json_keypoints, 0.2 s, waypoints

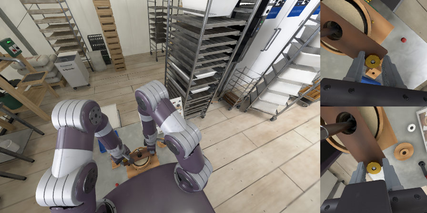R 301 -94 212, 0 0 -100, 93 -36 0, 38. L 303 91 210, 0 0 -100, -43 90 0, 38. Base. Camera 16 -31 938, 63 -27 -73, -39 -92 0
{"right": {"points": [301.1, -94.1, 331.6, 273.3, -83.6, 211.8, 327.7, -104.6, 211.5]}, "left": {"points": [302.6, 90.7, 330.1, 290.4, 116.8, 210.1, 314.9, 64.7, 210.1]}, "base": [0.0, 0.0, 0.000]}

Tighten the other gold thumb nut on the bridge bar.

{"right": {"points": [298.9, -93.8, 332.0, 270.5, -98.5, 211.9, 328.1, -89.9, 212.0]}, "left": {"points": [303.0, 90.9, 331.5, 279.4, 107.7, 211.5, 326.4, 74.5, 211.4]}}
